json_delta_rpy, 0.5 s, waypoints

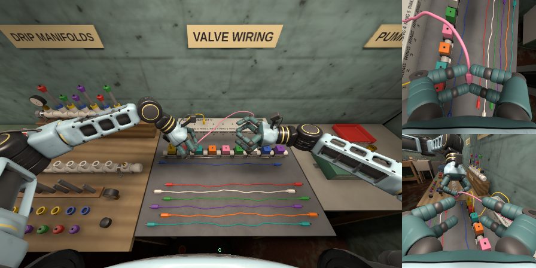R 451 -121 237, 21 97 -12, 98 -21 0, 38, tips 19 -27 112, 19 27 112, -19 27 112, -19 -27 112. L 431 21 166, -6 -58 -81, -98 -12 16, 1, tips 18 8 108, 19 -9 108, -19 -6 108, -19 7 108. Base. Head 0 49. Camera 132 -1 592, 66 0 -75, 0 -100 0

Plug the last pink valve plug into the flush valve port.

{"right": {"position": {"x": 2.7, "y": 22.6, "z": 6.7}, "rotation": {"roll": 7.0, "pitch": -1.4, "yaw": 0.0}, "grip": 0.35, "thumb": {"thumb_x": 0.0, "thumb_y": -0.6, "thumb_z": 0.3}, "index": {"index_x": 0.0, "index_y": 0.3, "index_z": 0.1}, "middle": {"middle_x": 0.0, "middle_y": -0.2, "middle_z": 0.1}, "ring": {"ring_x": 0.0, "ring_y": -0.3, "ring_z": 0.1}}, "left": {"position": {"x": 11.8, "y": -37.3, "z": 40.1}, "rotation": {"roll": -22.8, "pitch": -6.8, "yaw": -7.7}, "grip": 0.00, "thumb": {"thumb_x": 0.0, "thumb_y": -1.7, "thumb_z": -1.2}, "index": {"index_x": 0.0, "index_y": 2.5, "index_z": -1.5}, "middle": {"middle_x": 0.0, "middle_y": 2.9, "middle_z": -2.1}, "ring": {"ring_x": 0.0, "ring_y": -2.6, "ring_z": -1.7}}, "base": {"forward": -0.2, "left": -0.4, "turn_left": 0.0}}
